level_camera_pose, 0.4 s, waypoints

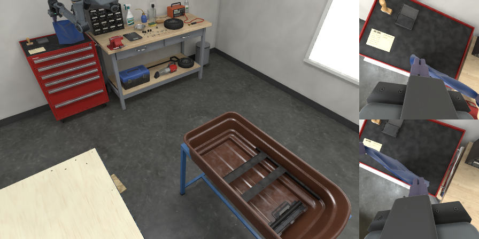R -1068 816 2438, -49 85 19, 37 0 93, 3. L -1234 817 2347, -38 86 35, 68 0 73, 3. Base. Camera 2049, 0 68 74, 100 0 0
R233704859451585519537500593003 L191704837462586535568500573003 B500500500

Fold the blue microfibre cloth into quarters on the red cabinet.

R230705862453586520541501591000 L188705841463586536570500571005
